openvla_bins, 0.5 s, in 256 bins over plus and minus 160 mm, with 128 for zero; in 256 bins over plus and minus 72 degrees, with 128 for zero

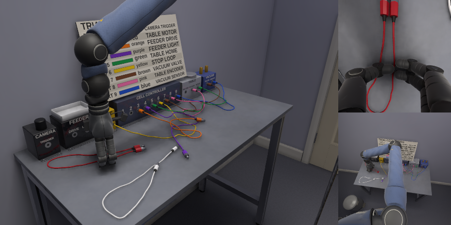R -209 156 871, 0 91 42, 40 39 -83, 0, tips 0 -12 158, 15 11 160, -15 11 160. Camera 505, 0 -91 -41

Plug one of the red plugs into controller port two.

128 125 126 128 128 128 0 128 132 128 128 123 128 128 123 128
